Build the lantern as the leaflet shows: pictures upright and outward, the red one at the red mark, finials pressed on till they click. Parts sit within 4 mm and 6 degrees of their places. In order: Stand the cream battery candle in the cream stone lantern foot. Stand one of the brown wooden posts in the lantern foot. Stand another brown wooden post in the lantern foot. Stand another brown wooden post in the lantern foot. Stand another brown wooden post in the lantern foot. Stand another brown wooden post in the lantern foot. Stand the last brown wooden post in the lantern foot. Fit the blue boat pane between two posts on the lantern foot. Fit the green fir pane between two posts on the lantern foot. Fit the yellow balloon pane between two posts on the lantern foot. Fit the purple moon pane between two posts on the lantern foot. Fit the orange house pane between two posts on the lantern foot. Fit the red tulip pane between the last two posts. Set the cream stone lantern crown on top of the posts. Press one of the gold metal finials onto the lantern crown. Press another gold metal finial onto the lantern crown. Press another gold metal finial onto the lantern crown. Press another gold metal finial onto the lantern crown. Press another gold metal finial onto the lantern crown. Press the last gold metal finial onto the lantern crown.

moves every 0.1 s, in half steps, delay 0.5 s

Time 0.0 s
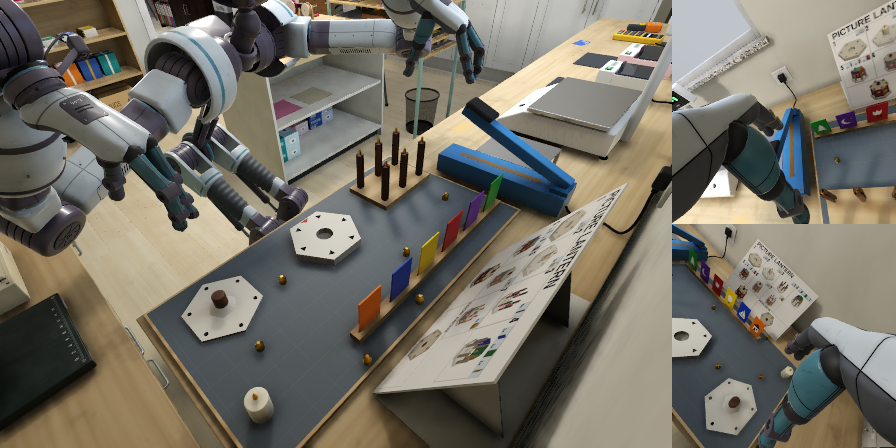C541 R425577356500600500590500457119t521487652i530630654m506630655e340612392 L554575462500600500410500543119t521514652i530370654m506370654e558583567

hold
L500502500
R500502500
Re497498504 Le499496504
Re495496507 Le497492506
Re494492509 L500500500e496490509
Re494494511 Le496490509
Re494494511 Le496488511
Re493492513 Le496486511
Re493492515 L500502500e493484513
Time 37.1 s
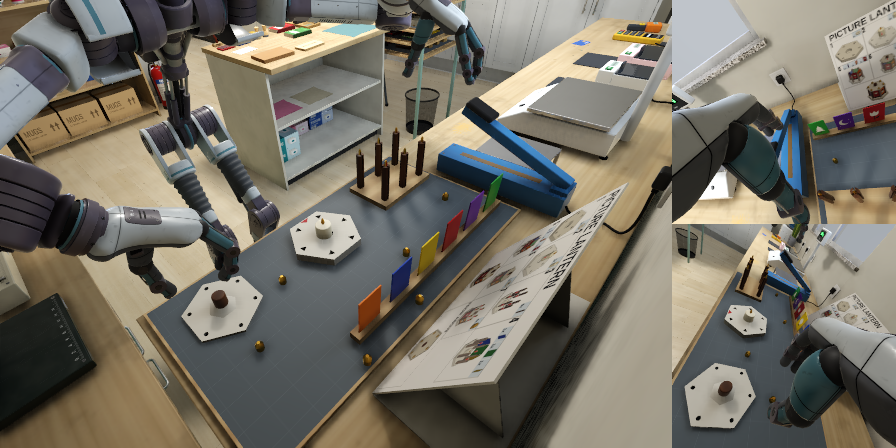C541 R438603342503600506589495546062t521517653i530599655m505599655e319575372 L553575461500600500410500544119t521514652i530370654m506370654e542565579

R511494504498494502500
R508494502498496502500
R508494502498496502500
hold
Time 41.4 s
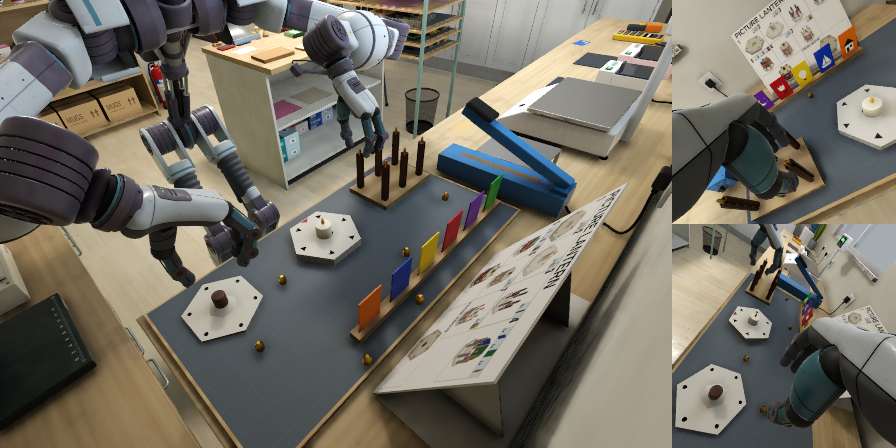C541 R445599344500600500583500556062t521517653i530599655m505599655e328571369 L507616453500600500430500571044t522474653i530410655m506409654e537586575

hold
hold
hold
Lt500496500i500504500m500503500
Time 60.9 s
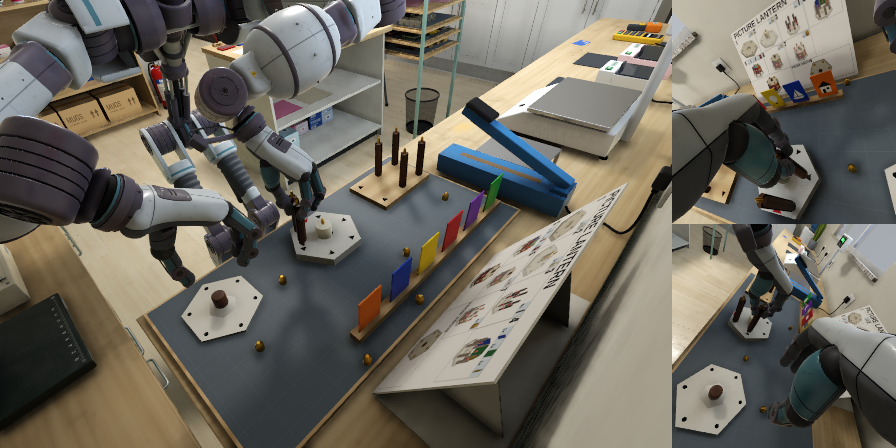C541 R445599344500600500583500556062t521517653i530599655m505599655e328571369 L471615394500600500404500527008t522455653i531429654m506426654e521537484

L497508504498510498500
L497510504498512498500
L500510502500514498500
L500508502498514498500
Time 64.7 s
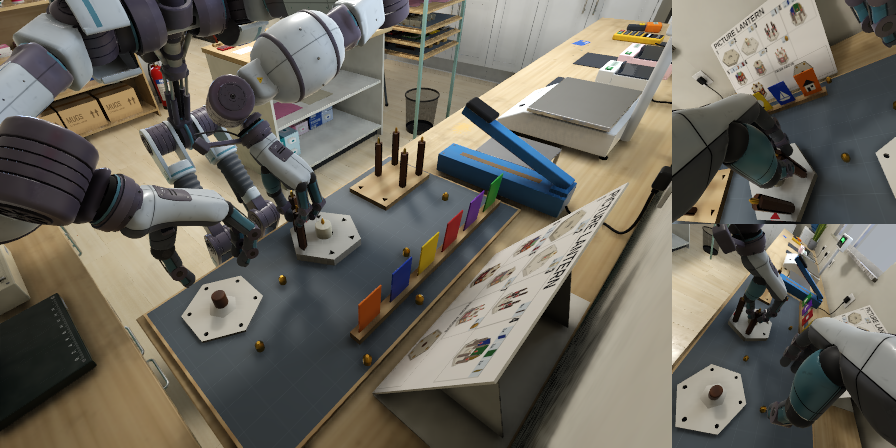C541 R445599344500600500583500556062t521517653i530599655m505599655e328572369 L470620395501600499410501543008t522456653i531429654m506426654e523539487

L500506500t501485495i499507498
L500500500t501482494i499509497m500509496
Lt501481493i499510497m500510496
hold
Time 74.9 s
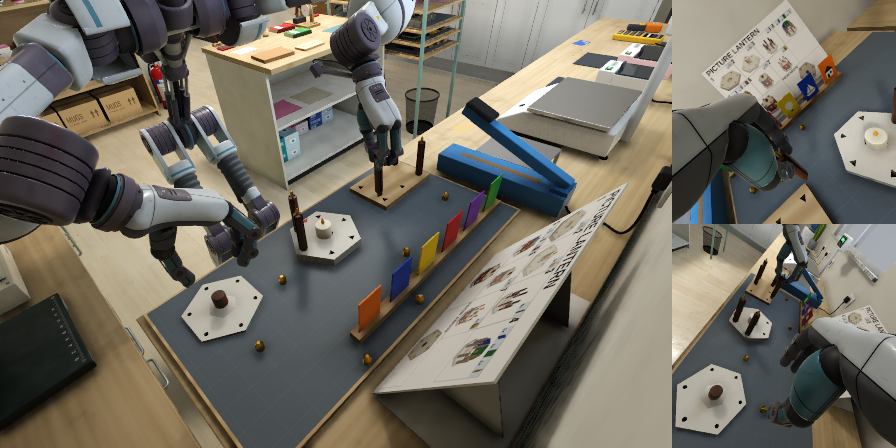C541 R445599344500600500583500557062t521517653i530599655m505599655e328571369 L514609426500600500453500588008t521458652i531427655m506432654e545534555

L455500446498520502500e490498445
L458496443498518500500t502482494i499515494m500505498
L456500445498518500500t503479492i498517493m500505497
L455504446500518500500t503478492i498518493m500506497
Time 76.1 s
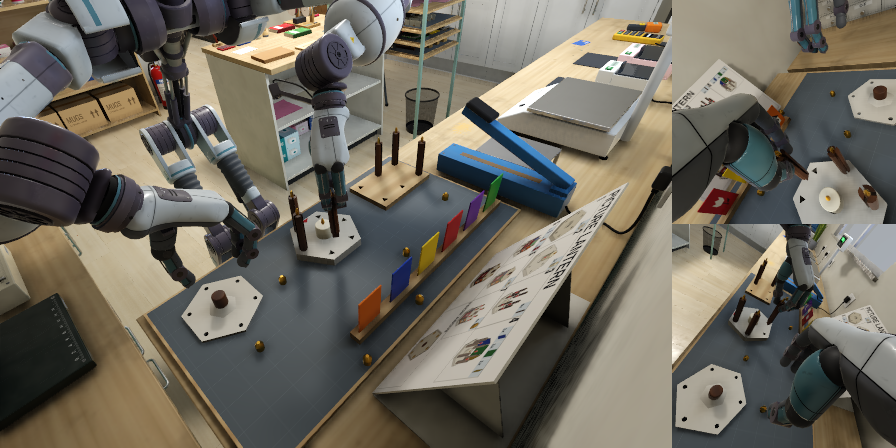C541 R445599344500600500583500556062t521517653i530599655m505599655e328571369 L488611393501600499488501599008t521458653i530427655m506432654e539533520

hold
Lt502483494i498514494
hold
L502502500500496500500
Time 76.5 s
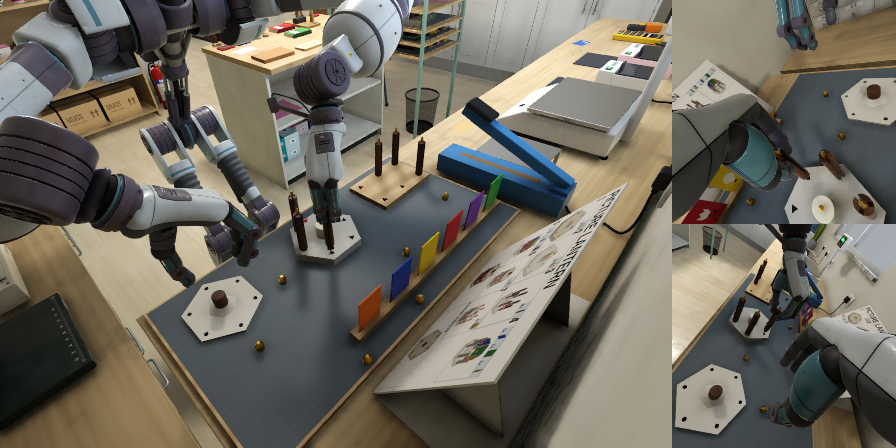C541 R446599344500600500583500557062t521517653i530599655m505599655e328571369 L486616392500600499490501599008t521458653i530427654m506433654e539536517

L502502498500490500500
L502504498500486502500
L500502498500484502500
L502504500500484502500
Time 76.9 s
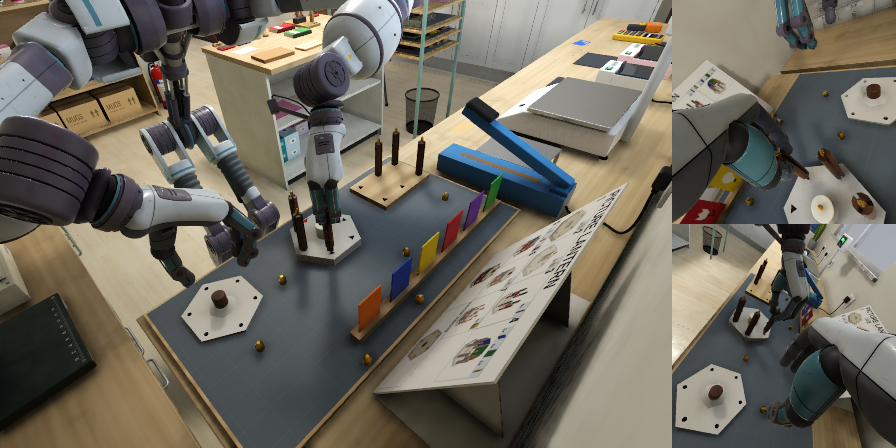C541 R445599344500600500583500556062t521517653i530599655m505599655e328571369 L486616392500600498490502599008t521458653i530427654m506433654e539537518

L502504498500484500500
L502504498500482500500
L502502498500482502500e496500489
L502502498500486502500
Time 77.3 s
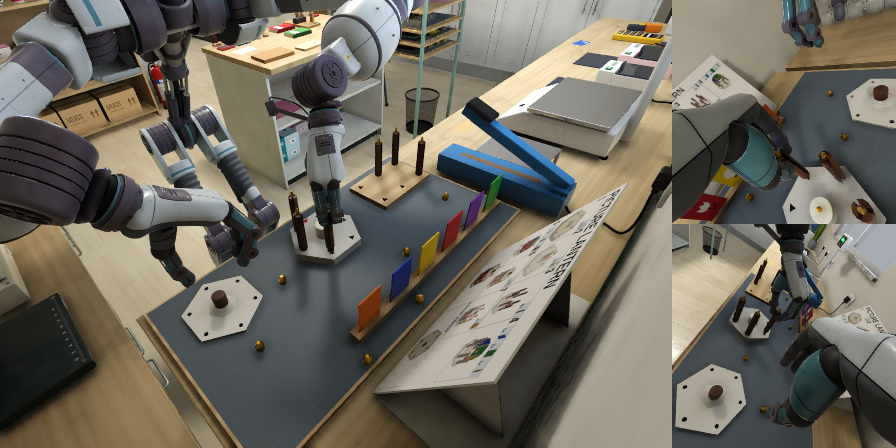C541 R445599344500600500583500556062t521517653i530599655m505599655e328571369 L487617391499600498481502598008t521458652i529426654m506433654e539538517

hold
L500500500
hold
hold
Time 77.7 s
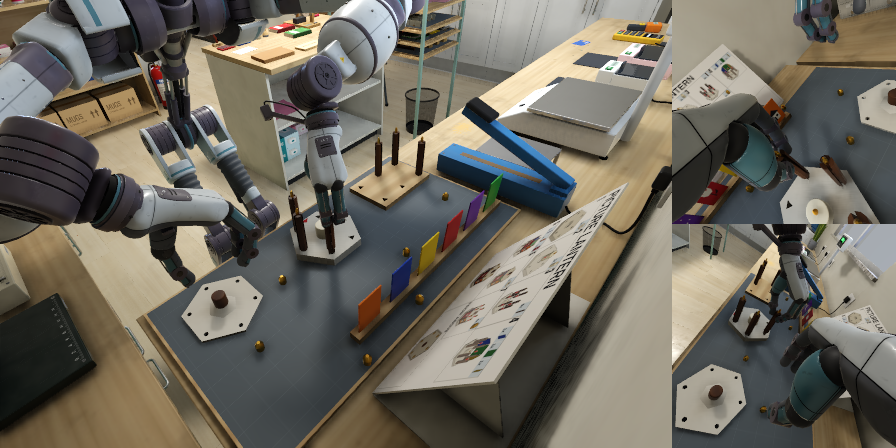C541 R445599344500600500583500556062t521517653i530599655m505599655e328571369 L487617391498600498471502596008t521458652i529426654m506433654e538539516

L500500502500502500500
L499500504500506500500
L499500504500506500500
L500500502500504500500
L500502500
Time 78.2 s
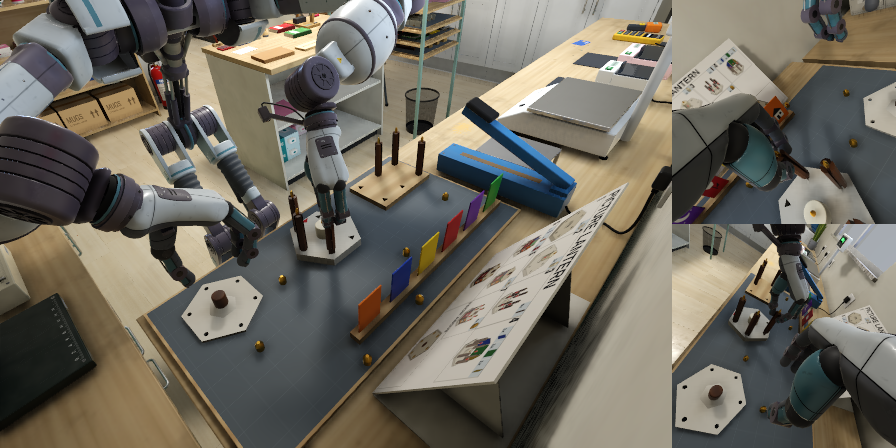C541 R445599344500600500583500556062t521517653i530599655m505599655e328571369 L487618391498600497467502594008t521458652i529426654m506433654e538539515

L500504498
L500506498
L500504498
L500504500
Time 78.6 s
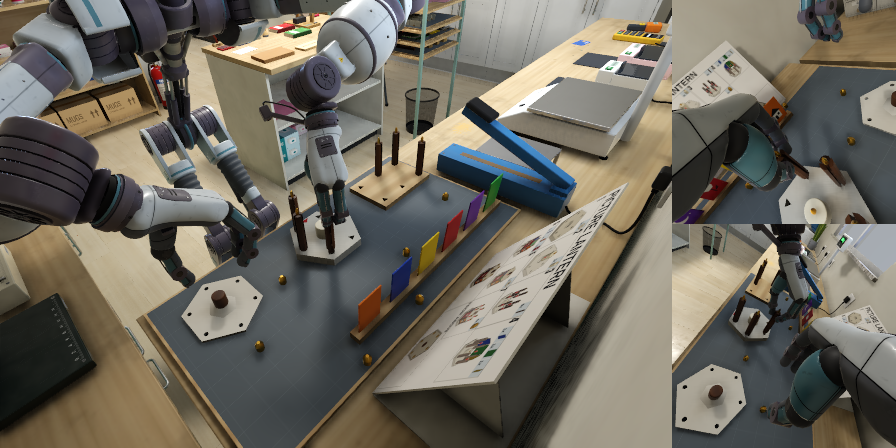C541 R445599344500600500583500556062t521517653i530599655m505599655e328571369 L487618392498600497470502595008t521458652i529426654m506433654e539539516

L500506500
L500508502
L502508502
L502506500
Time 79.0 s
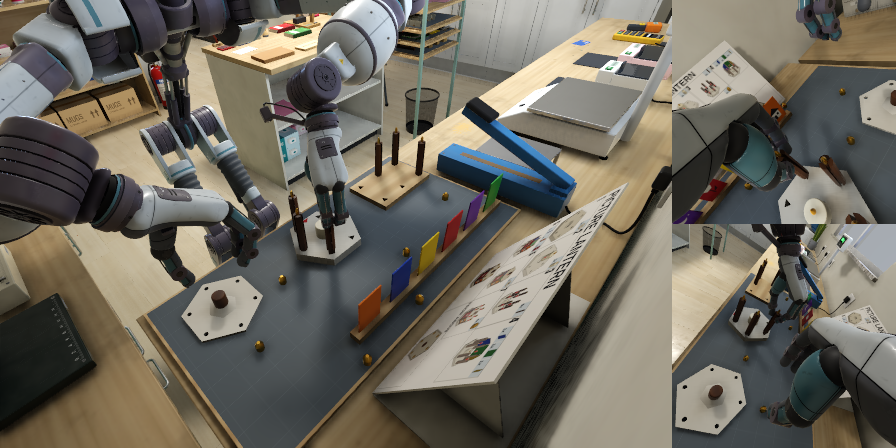C541 R445599344500600500583500556062t521517653i530599655m505599655e328571369 L487618391498600497470502595008t521458652i529426654m506433654e539540516

L500508500
L500508500
L500508500
L500506500
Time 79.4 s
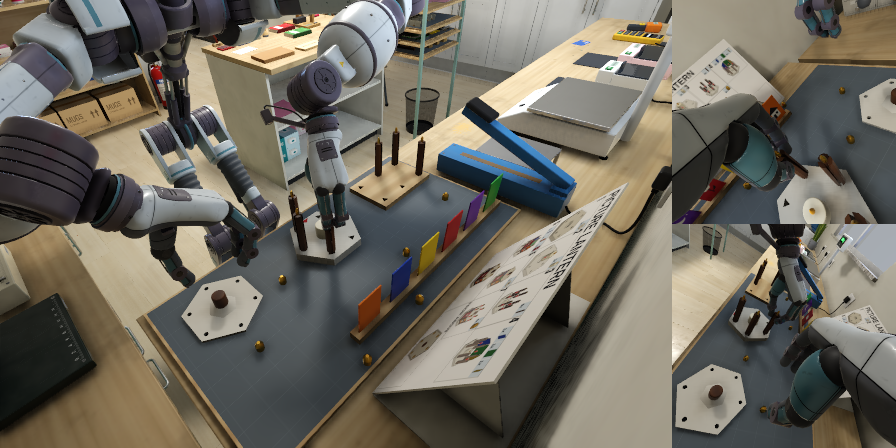C541 R445599344500600500583500556062t521517653i530599655m505599655e328571369 L487620391498600497470502595008t521458652i529426654m506433654e539541516

L498506502
L498506502
hold
L500500500t502480493i500517494
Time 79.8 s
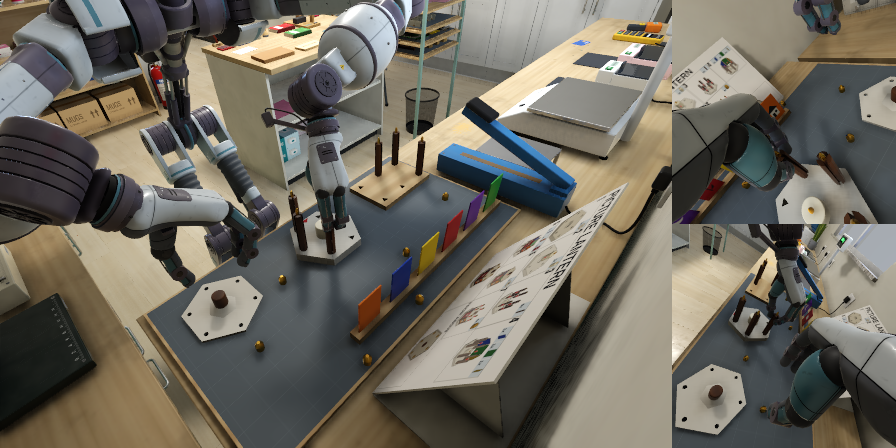C541 R445599344500600500583500556062t521517653i530599655m505599655e328571369 L487621392498600497470502595008t521458652i529426654m506433654e539542516

Lt502478492i500518493m501505498
hold
Li499518493
hold
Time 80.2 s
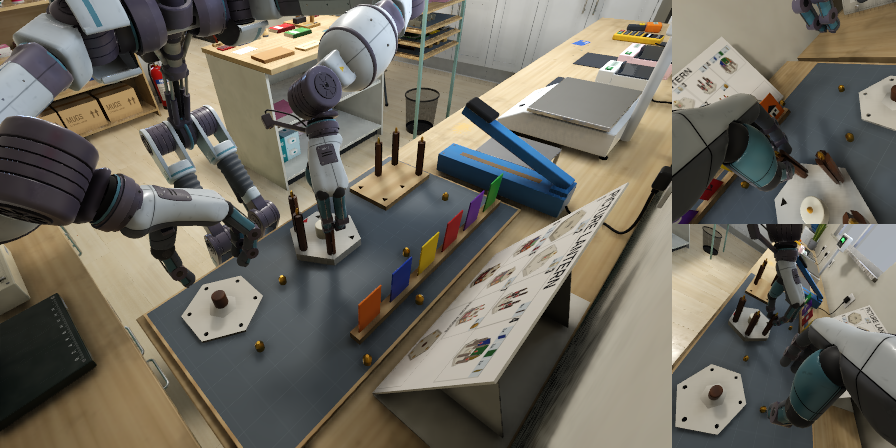C541 R445599344500600500583500556062t521517653i530599655m505599655e328571369 L487622392498600497470502595008t521458652i529427654m506433654e539542516

hold
Lt502480494i499517494m500505498
Lt501491498i499508498m500502499
Lt500500499i500499500m501500500
Lt500500499m500499500
Lt500500499m500499500
Lt499500500i500500499m500498500
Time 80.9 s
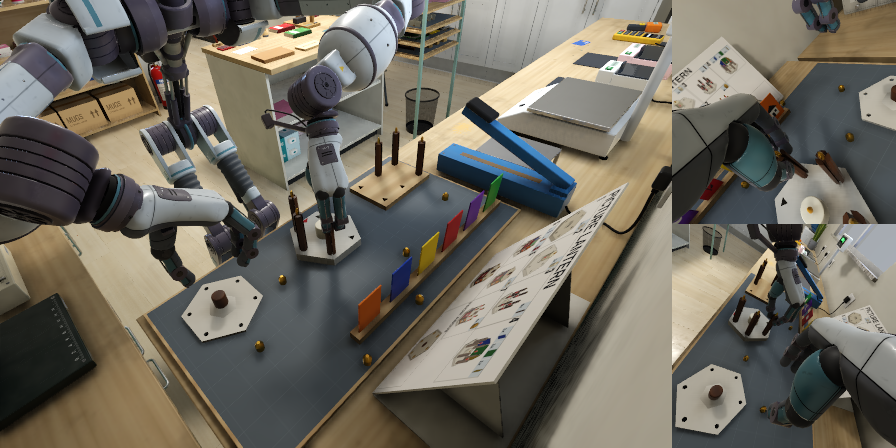C541 R445599344500600500583500556062t521517653i530599655m505599655e328571369 L487622392498600497470502595008t521458652i531427654m506432654e539542516

Lt500501500i500498500m500497500
Lt500505500i500494500m500492500
Lt500510501i499489500m500484500
Lt500512501i499489500m500484500
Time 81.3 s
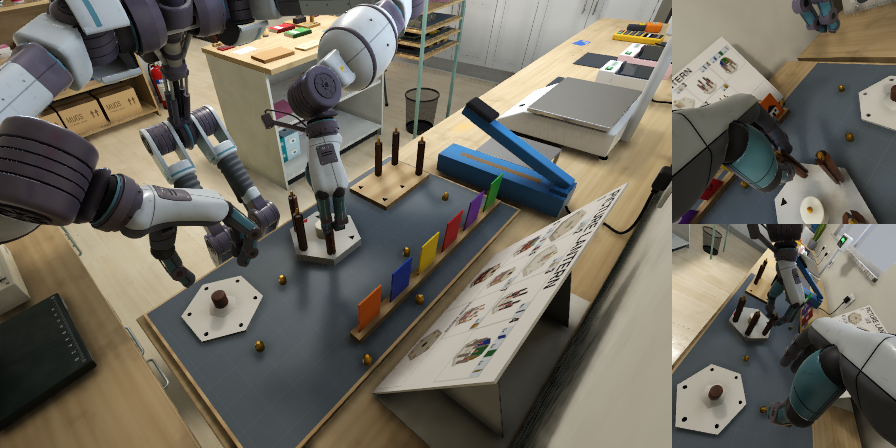C541 R445599344500600500583500556062t521517653i530599655m505599655e328571369 L487622392498600497470502595012t522460652i531425654m506431654e539542516

Lt500509500i499491500m500488500
Lt500504500i500496500m500495500
Li500499500
hold
hold
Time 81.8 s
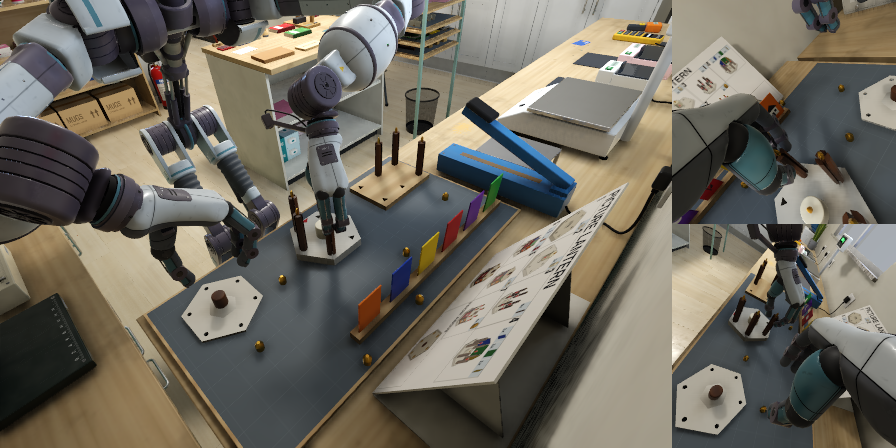C541 R445599344500600500583500556062t521517653i530599655m505599655e328571369 L487622392498600497470502595024t521465653i531419654m506422654e539542516

hold
L500488500
L500474500
L500452498
L500436498e499462504
L503430505e500456510
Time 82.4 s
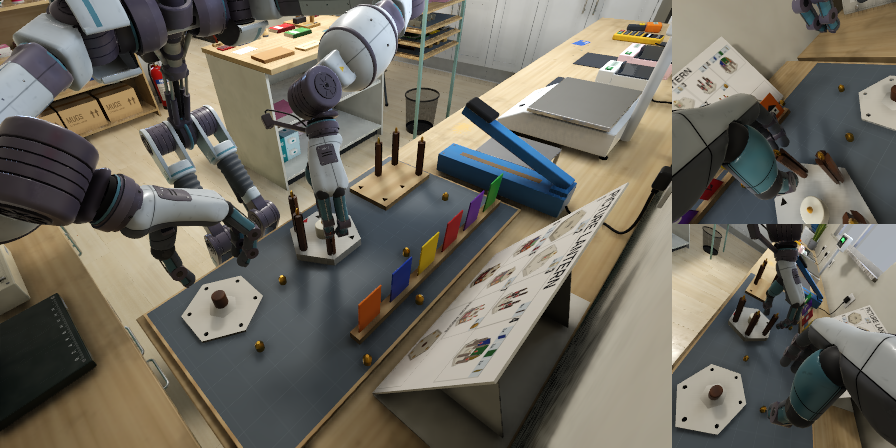C541 R445599344500600500583500556062t521517653i530599655m505599655e328571369 L487622392498600497470502595042t521474653i530411654m506411654e539542516

L507442518502496500500e504462521
L515464538502494500500e509476536
L524482556500490500500e514488552
L532496567500488500500e518496565
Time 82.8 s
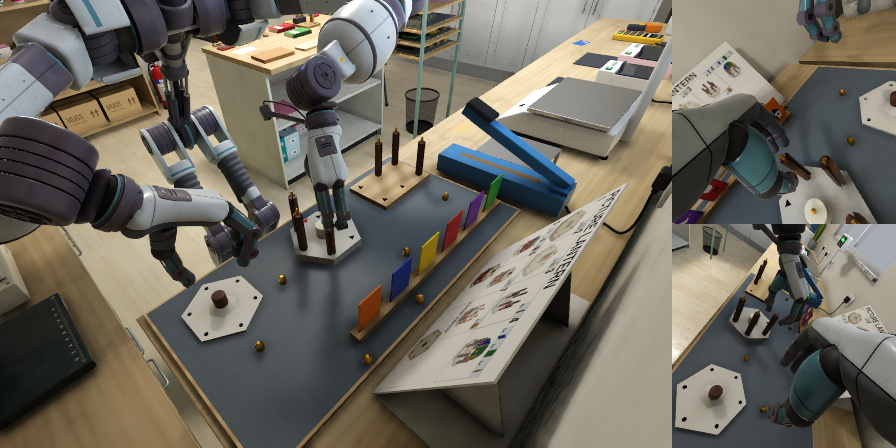C541 R446599344500600500583500556062t521517653i530599655m505599655e328571369 L487613391498600497470502595042t521473653i530411654m506411654e539538517

L533500572502486500500
L531500573502486500500
L528504575502488498500
L529502573502488498500e511500567
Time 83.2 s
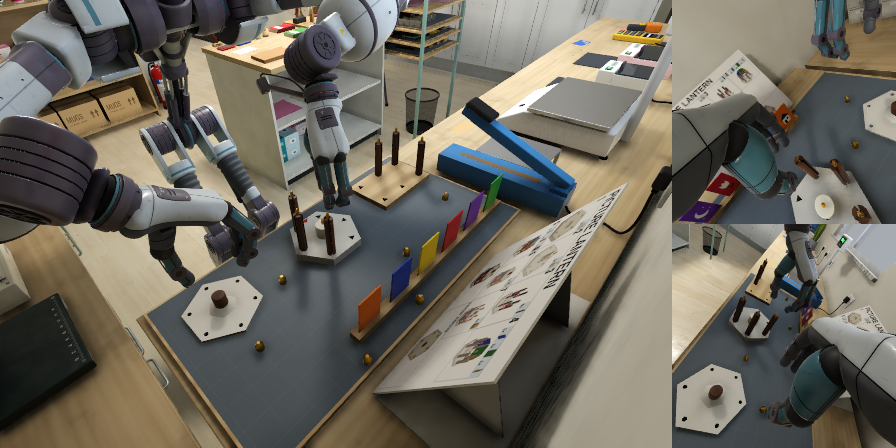C541 R445599344500600500583500556062t521517653i530599655m505599655e327571369 L489605396498600498468502595042t521473653i530411654m506411654e539533520

L531502571502488500500e507496567
L531504571504486501500e507496569
L533500572502486500500e504498572
L531502571502486500500e502502572
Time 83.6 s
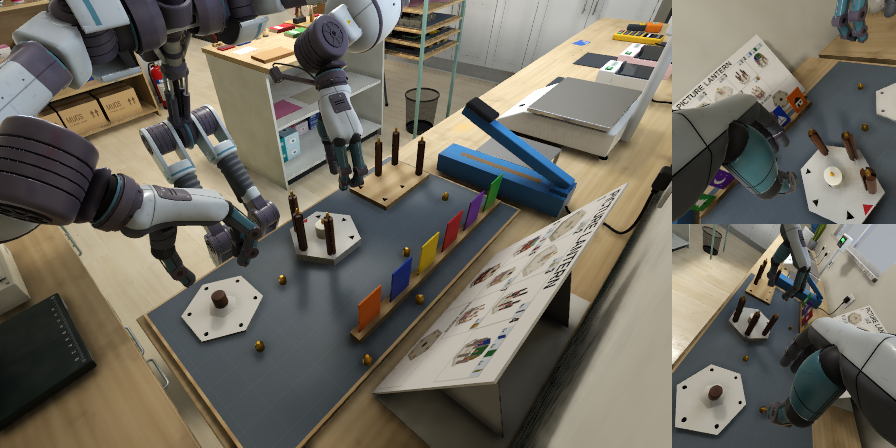C541 R445599344500600500583500556062t521517653i530599655m505599655e327571369 L496605413499600497458502591042t521473653i530411654m506411654e544534538

L531504571502486498500e501504569
L531500569502488498500e498502571
L531506571504488501500e496506573
L533500570502486500500e494504574
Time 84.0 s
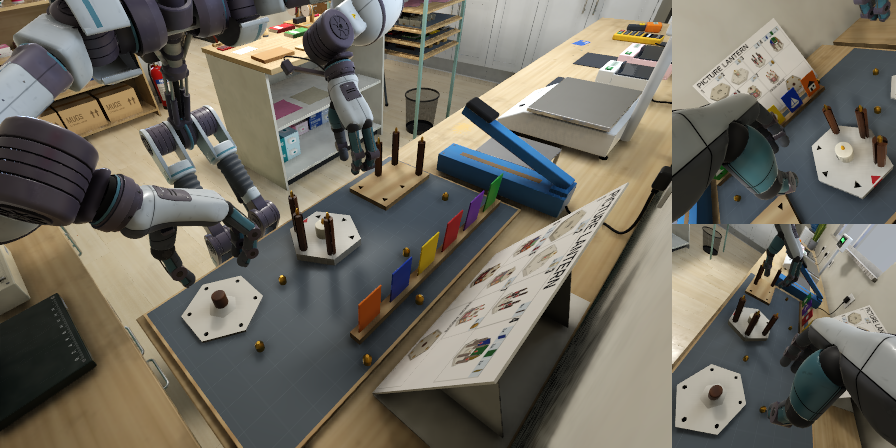C541 R446599344500600500583500556062t521517653i530599655m505599655e328572369 L502605425499600498451501587042t521473653i530411654m506411654e545533548

L531500569502486500500
L529506571502486498500
L529496569502488498500
L529502569502488500500e483506574
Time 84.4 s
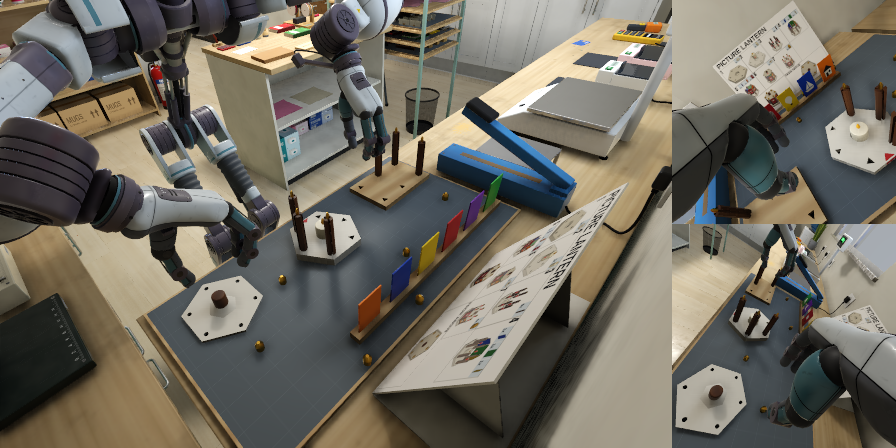C541 R445599344500600500583500557062t521517653i530599655m505599655e327571369 L509606441499600499442500582042t521473653i530411654m506411654e545535567

L528510565502488500500e483506568
L519526547
L511548529502494500500
L504562511
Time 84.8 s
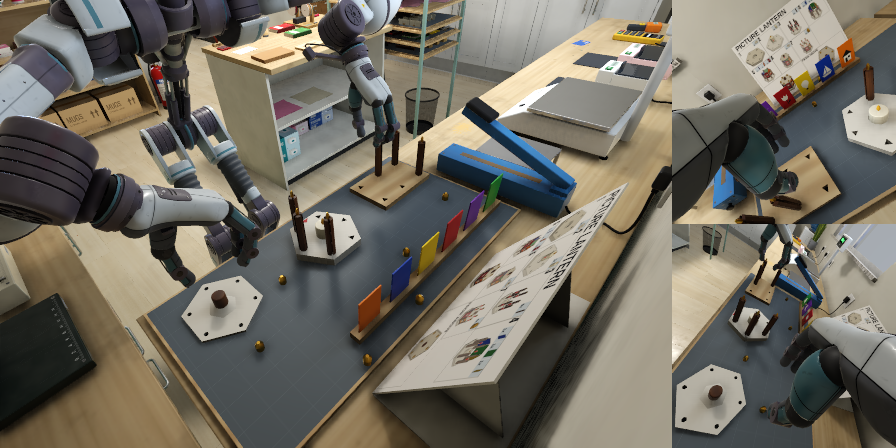C541 R445599344500600500583500556062t521517653i530599655m505599655e328572369 L515606455500600499435500576042t521473653i530411654m506411654e543536582

L502566502
L498556500
L498538500e503508493
L498518500
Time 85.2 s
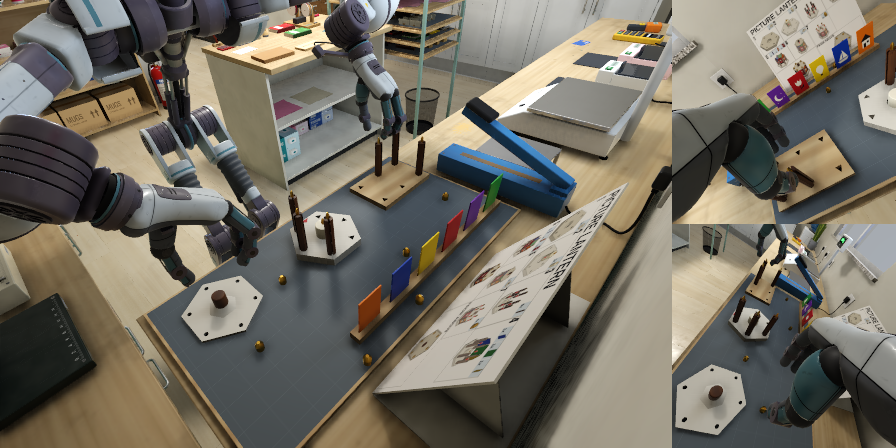C541 R445599344500600500583500556062t521517653i530599655m505599655e328571369 L519610465499600500431500572042t521473653i530411654m506411654e541538592

hold
hold
hold
Lt500496500i500502500m500503500
